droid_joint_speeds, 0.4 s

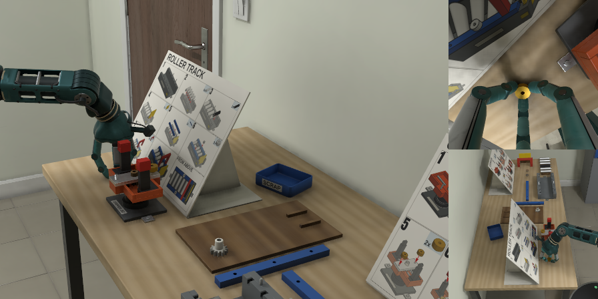R joints 50 1 86 30 -59 128, 344 -243 16, 0 0 -100, -99 13 0, 21, tips 0 -20 153, 16 9 152, -16 9 153. Torso joints 840. Base. Camera -606 -1254 646, 75 54 -38, 59 -81 1

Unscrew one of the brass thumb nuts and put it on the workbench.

[0.00, 0.00, 0.00, 0.00, 0.00, 0.00, 0.79, 0.000, -0.016, 0.001, 0.011, 0.010, 0.001, -0.014, 0.010, 0.001, 0.000, 0.000, 0.000, 0.000]
